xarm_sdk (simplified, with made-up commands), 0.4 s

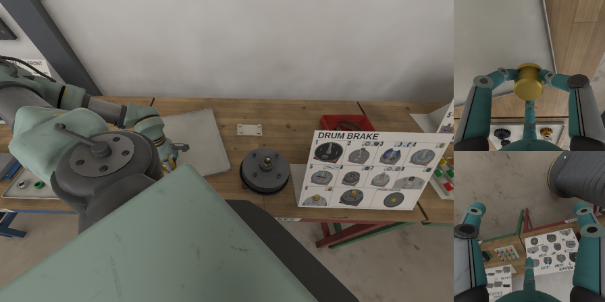R 363 -404 460, 0 0 -100, 0 100 0, 142, tips 0 -82 147, 71 41 147, -71 41 147. L 156 492 66, 0 -1 -100, -27 -96 0, 41, tips 0 25 145, 24 -16 147, -27 -14 147. Base. Head 48 54. Camera 72 55 682, 39 44 -81, 74 -67 0
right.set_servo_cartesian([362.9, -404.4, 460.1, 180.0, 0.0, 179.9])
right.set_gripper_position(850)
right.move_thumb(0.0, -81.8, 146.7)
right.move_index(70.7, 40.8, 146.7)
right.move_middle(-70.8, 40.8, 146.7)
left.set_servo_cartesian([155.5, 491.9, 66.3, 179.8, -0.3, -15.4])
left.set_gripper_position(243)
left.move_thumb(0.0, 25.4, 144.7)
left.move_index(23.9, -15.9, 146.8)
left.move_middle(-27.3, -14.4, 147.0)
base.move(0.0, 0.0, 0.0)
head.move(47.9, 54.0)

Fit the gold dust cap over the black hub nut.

right.set_servo_cartesian([362.5, -405.0, 459.7, 179.9, -0.1, 179.9])
right.move_index(70.7, 40.7, 146.8)
right.move_middle(-70.7, 40.7, 146.8)
left.set_servo_cartesian([179.4, 466.1, 116.3, 180.5, -0.1, -15.3])
left.set_gripper_position(154)
left.move_thumb(0.0, -8.5, 124.7)
left.move_index(-18.9, 10.9, 110.7)
left.move_middle(18.5, 10.8, 111.5)
